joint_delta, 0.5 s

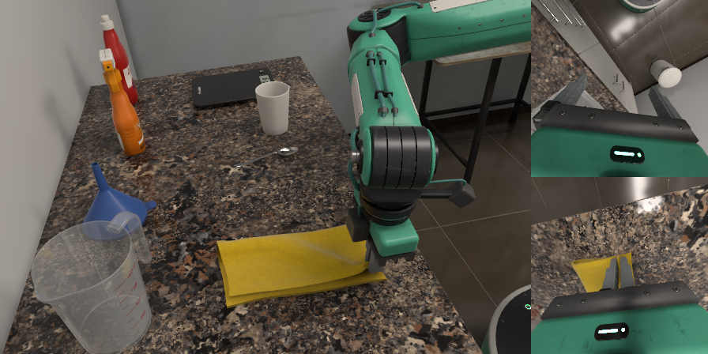R joints 61 66 -62 99 77 -100 75, 545 -463 25, -10 -9 -99, 71 69 -14, 5. L joints 95 -1 -69 76 90 -111 78, 564 -109 271, 0 0 -100, 0 100 0, 110. Torso joints 655. Camera 977 -306 532, -62 -50 -61, -57 81 -8

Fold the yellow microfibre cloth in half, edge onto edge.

R506488500492498493503508 L500500500500500500499500
